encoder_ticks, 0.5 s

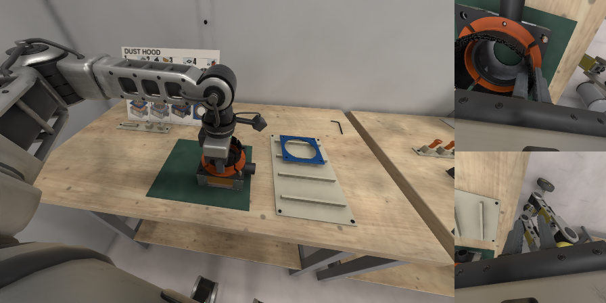R joints 89 84 -71 126 -68 103 96, 288 -310 152, -13 15 -98, -77 -64 1, 24. L joints 97 40 -95 120 -85 87 -1, 361 118 86, 0 0 -100, -99 -16 0, 9. Torso joints 428. Base. Head 17 45. Camera 118 24 401, 67 21 -71, 30 -95 0
3055,3008,1236,3484,1272,3224,3139,24,3151,2501,972,3413,1075,3042,2040,9,428,0,0,2048,2247,2560

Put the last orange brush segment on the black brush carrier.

3055,3008,1236,3484,1272,3224,3139,24,3151,2502,973,3411,1074,3042,2038,24,428,0,0,2048,2246,2560
